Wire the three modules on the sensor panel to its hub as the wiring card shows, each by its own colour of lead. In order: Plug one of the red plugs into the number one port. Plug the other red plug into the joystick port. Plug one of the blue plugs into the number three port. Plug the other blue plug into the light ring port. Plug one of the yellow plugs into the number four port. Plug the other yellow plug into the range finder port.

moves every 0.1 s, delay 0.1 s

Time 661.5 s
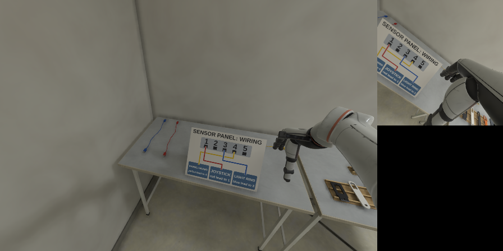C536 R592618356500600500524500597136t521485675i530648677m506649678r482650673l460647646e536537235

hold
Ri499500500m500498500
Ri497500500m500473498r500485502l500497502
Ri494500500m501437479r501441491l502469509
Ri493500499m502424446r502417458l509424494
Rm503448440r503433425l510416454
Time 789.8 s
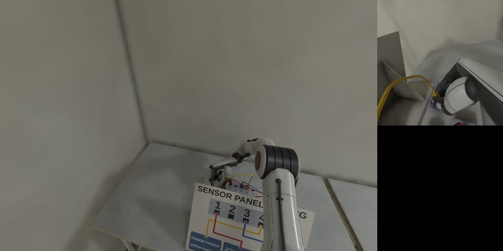C536 R535686366478563426404500528004t523547676i523580678m510564589r485561580l469559573e562590325

R501494498t500498500i500501500
R501488498t500499500
R500487498
R500489498t500501500
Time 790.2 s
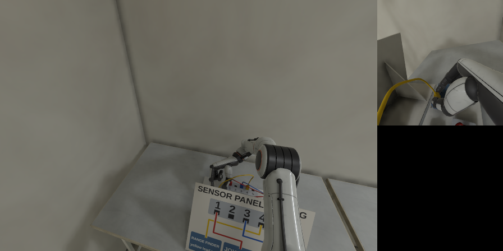C536 R535683365478563426404500528006t523545676i523582678m510564589r485561580l469559573e562587324

R500493498t500502500i500502500m500499502r500499502l500499502
Rt499502500i499504500m500500503r500500505l500500504
Rm499498509r501499506l500498504
Rm499499506r501495506l502496505
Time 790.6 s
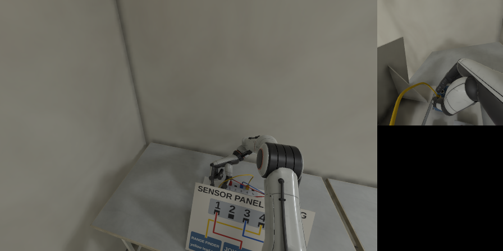C536 R535681365478563426404500528005t522547676i523584678m510563591r485560582l468559575e562586324

Rt499501501i500497500m499499512r500497509l502497508
Rt499503501i500495500l501499507
Rt500504500i501495500
Rt500506500i501495500
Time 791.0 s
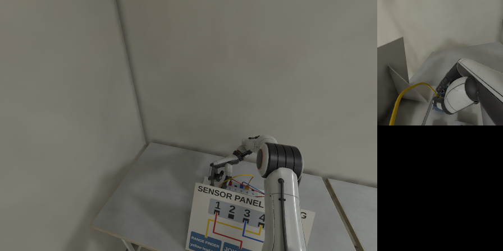C536 R535681365478563426404500528002t521549677i522582678m509562605r486557593l470555584e562586324

Rt500505500i501495500
Rt500505500i500494500
Rt500505500i500494500
Rt500504499i500496499
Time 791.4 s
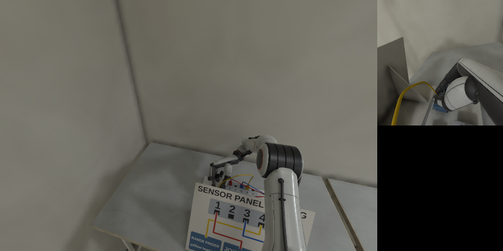C536 R535681365478563426404500528000t521554677i523578679m508562605r486557593l470555584e562586324

Rt501512496i502489496m500500497r500500498l501501498
Rt501519494i503484494m500499495r500500496l501501496
Rr500500496
Rt500514496i501492497m501500495r500500496l501501496
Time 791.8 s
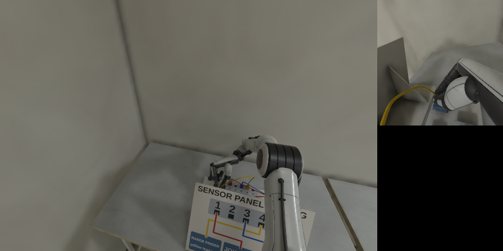C536 R535681365478563426404500528000t522553678i524573678m508562602r486557591l470556582e562586324

R500501499t500513497i501493498m501500496r500500496l500501497
R500503499m500501497r500501497
R501505499
R501508498
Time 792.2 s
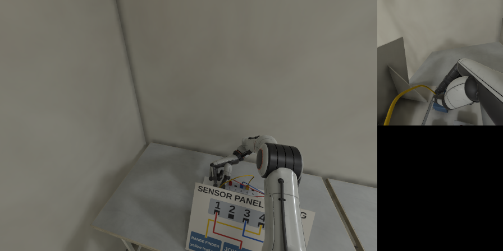C536 R535682365478563426404500528000t522554678i524575679m509562597r486558586l470557578e562586324

R500510498
R500511498
R500510498
R501509497
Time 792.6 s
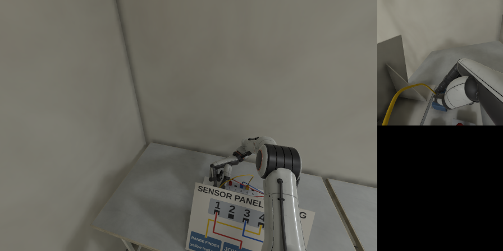C536 R535684366478563425404500528000t523554678i524575679m509562597r486558586l470557578e562589325

hold
R500502495
R500498495
R500497495
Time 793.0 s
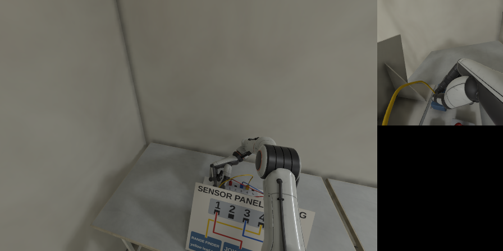C536 R535684366478563425404500528000t525555678i524575679m509562597r486558586l470557578e562589325

R500497496
hold
hold
hold
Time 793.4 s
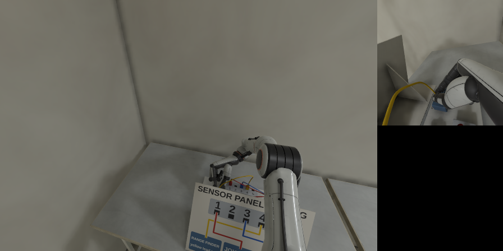C536 R535683365478563426404500528000t523555678i523576679m509562597r486558586l470557578e562587324

hold
Rm500500501r500500501l501500501
R501500498t499504498i501497499m500500503r500500502l500499502
R501500499t499492499i499512501m500500506r500499504
R501499501t499486499i498517499m500500507r500498505l500499502
R504495511t499483500i498519499m500500505l500500502
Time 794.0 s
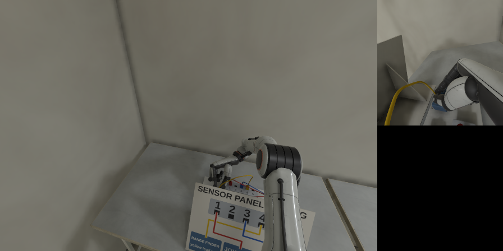C536 R535683365478563426404500528000t522552677i523579680m509562602r486557589l469556580e562587324

R507492521t499490500i499510497m500500503r500500503l500500502
R505494517i499505499l501500502
Rl501500502
Rl501500502
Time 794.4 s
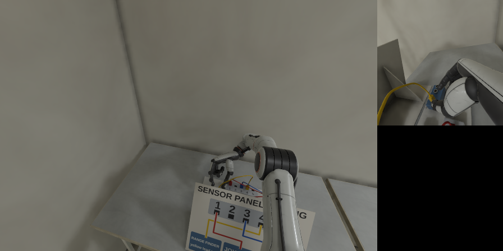C536 R537681372478563426404500528018t521539677i522593678m509562606r486557593l470556583e563592326

hold
R501498499501501500500t501498500i500503500l500499501
R502493500502504502500t501492500i500509500
R504487501503507504500t500493500
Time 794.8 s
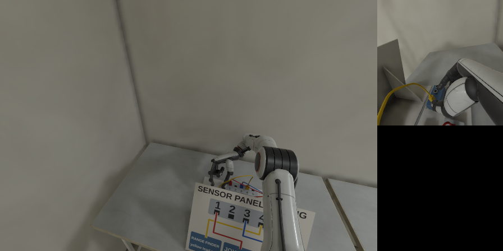C536 R537681372477564426404499529020t521537677i522595678m509562606r486557593l470555584e563592326

R505481502505512507500
R505476502508517509500
R506473503510521510500
R505472505510523510500
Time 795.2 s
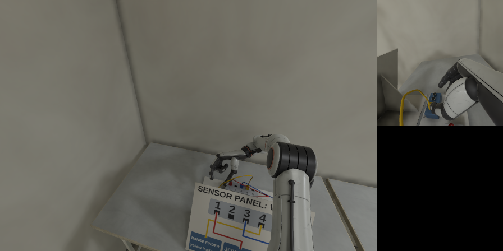C536 R538671374453567442415483550029t521531677i522602678m509562606r486557593l470555585e569579318

R503473506511524510500
R501475507512524508500
R499477508512524505500
R497479510512525502500
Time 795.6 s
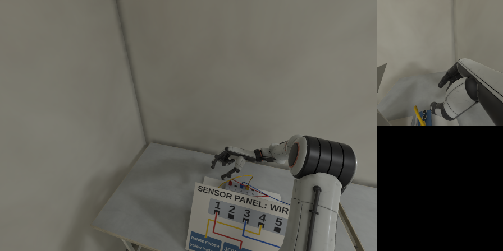C536 R537660380430567476441464572030t521531677i522602678m509562606r486557593l470555585e570564305

R494483512512524498500
R492485513512523495500
R489488514512522490500
R487491515512521486500
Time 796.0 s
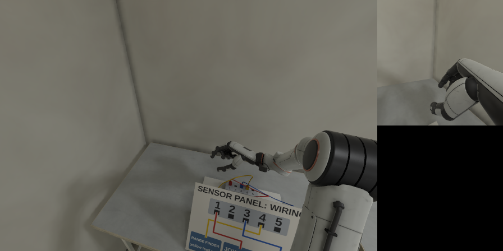C536 R535655387431572509463454580030t521531677i522602678m509562606r486557593l470555585e566554294

R485494516511518482500
R485497515509515479500
R484499513507512476500
R485501511504510474500
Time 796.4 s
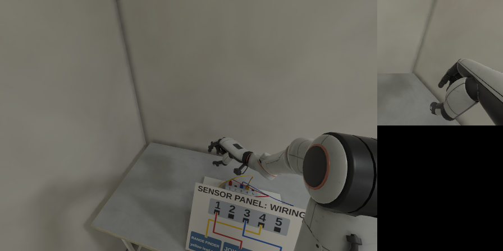C536 R530654396458584535471451582030t521531677i522602678m509562606r486557593l470555585e554544281

R486501509502508472500
R488501506499505472500
R490501501496503474500
R493500499494501476500
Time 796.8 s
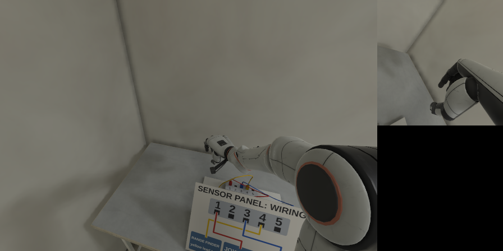C536 R528656399497593537462464585030t521531677i522602678m509562606r486557593l470555585e545539272

R495500498494500482500
R497499498496499490500
R499498498497499495500
R501497499498500496500
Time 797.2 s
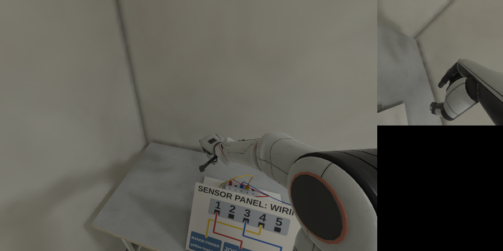C536 R527657398518594530456481588030t521531677i522602678m509562606r486557593l470555585e541539270

R501497500499501496500
R500499499498500496500
R498500497497499497500
R498500496497499497500
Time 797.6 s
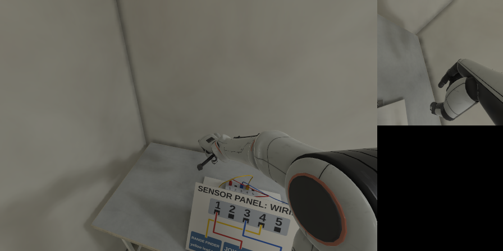C536 R527656398524593527456486589030t521531677i522602678m509562606r486557593l470555585e540539270

R500499497497499497500
R501499498497499497500
R501499498497499497500
R500499498497499496500
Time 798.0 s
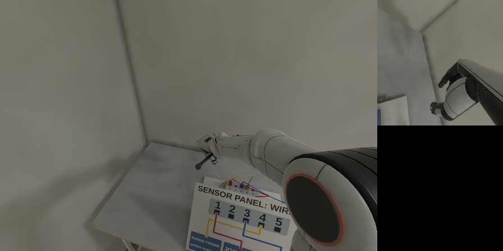C536 R527656397528593523454492589030t521531677i522602678m509562606r486557593l470555585e540539270

R501500497496500495500
R502499494491499491500
R502499491485497488500
R502498489480496488500
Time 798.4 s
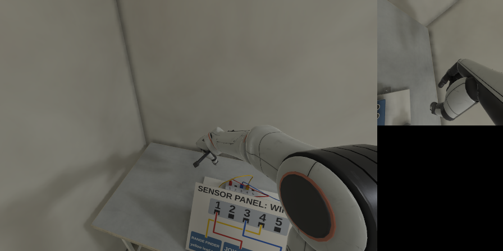C536 R528656394540591511452511587030t521531677i522602678m509562606r486557593l470555585e538540273

R504497487477495489500
R506496486474494492500
R506495485472494496500
R507493486471494501500
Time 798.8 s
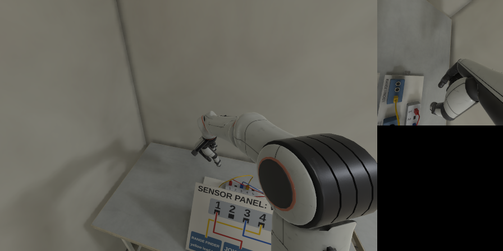C536 R531655388551585487449542575030t521531677i522602678m509562606r486557593l470555585e537542280

R508492486472494505500
R509491488473494510500
R510490489474495515500
R510489490477496518500
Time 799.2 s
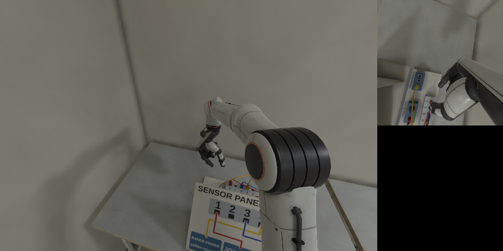C536 R533652381546579459437561548030t521531677i522602678m509562606r486557593l470555585e537550294

R510488491479497521500
R509487492481498523500
R510488493483499525500
R510488495486501526500
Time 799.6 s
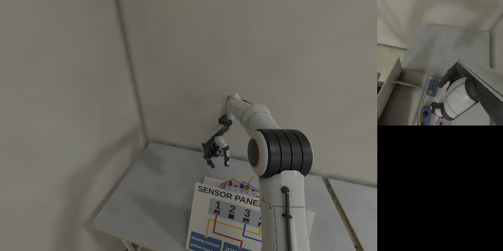C536 R535646376524576440417548527030t521531677i522602678m509562606r486557593l470555585e545560307

R510488496488502527500
R509488497490503526500
R507490497492504524500
R506491498493504519500
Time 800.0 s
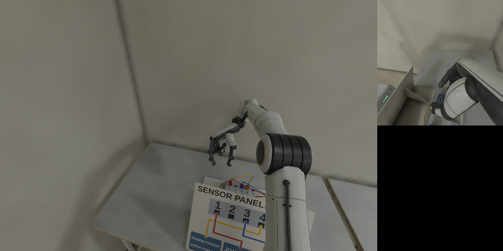C536 R537641374494570429404516524030t521531677i522602678m509562606r486557593l470555585e555570315

R505494498495504514500
R503497499496503509500
R502498498498501504500
hold
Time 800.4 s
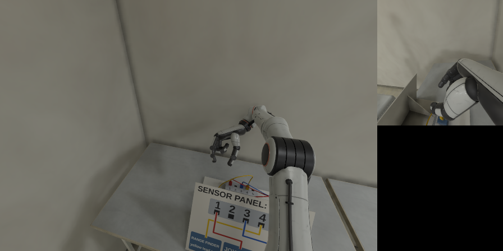C536 R538639374478564426404500528030t521531677i522602678m509562606r486557593l470555585e560575318

R500499498
R500500499
hold
hold
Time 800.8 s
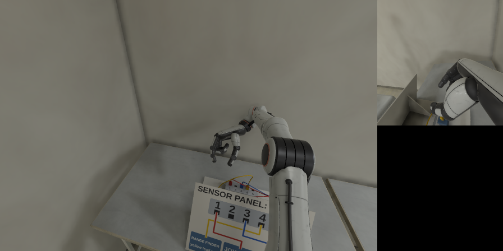C536 R538639374478563426404500528030t521531677i522602678m509562606r486557593l470555585e560576318

hold
hold
hold
hold
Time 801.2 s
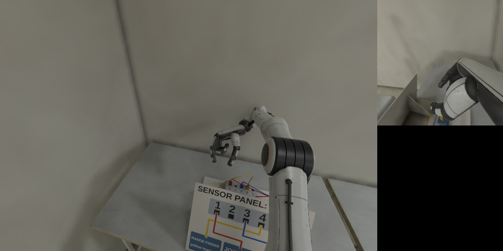C536 R538639374478563426404500528030t521531677i522602678m509562606r486557593l470555585e560576318

hold
hold
hold
hold
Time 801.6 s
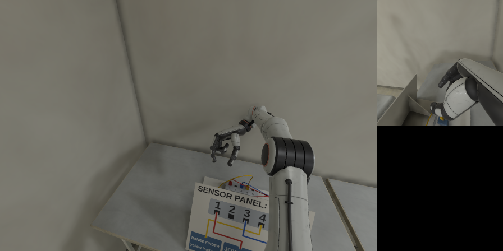C536 R538639374478563426404500528030t521531677i522602678m509562606r486557593l470555585e560576318

done
